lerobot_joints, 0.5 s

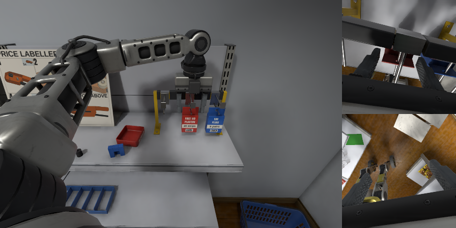R joints 134 67 -105 93 -71 115 -152, 389 -383 245, 0 0 -100, 0 -100 0, 110. L joints 108 51 -99 87 101 -96 76, 487 292 123, 0 0 -100, 65 -76 0, 69. Torso joints 483. Base. Head 41 32. Camera 108 58 378, 64 55 -53, 65 -76 0
{"right_j1.pos": 134.2, "right_j2.pos": 66.7, "right_j3.pos": -105.2, "right_j4.pos": 92.7, "right_j5.pos": -71.0, "right_j6.pos": 114.5, "right_j7.pos": -152.2, "right_grip.pos": 100, "left_j1.pos": 108.2, "left_j2.pos": 51.2, "left_j3.pos": -98.7, "left_j4.pos": 87.2, "left_j5.pos": 100.7, "left_j6.pos": -96.1, "left_j7.pos": 76.0, "left_grip.pos": 62, "t1.pos": 483.3, "forward.pos": 0.0, "left.pos": 0.0, "turn_left.pos": 0.0, "pan.pos": 40.5, "tilt.pos": 32.1}

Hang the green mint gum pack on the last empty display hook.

{"right_j1.pos": 134.2, "right_j2.pos": 66.6, "right_j3.pos": -105.2, "right_j4.pos": 92.6, "right_j5.pos": -71.0, "right_j6.pos": 114.6, "right_j7.pos": -152.1, "right_grip.pos": 100, "left_j1.pos": 116.3, "left_j2.pos": 53.1, "left_j3.pos": -95.0, "left_j4.pos": 81.1, "left_j5.pos": 103.0, "left_j6.pos": -108.1, "left_j7.pos": 78.1, "left_grip.pos": 66, "t1.pos": 482.6, "forward.pos": 0.0, "left.pos": 0.0, "turn_left.pos": 0.0, "pan.pos": 40.5, "tilt.pos": 32.1}
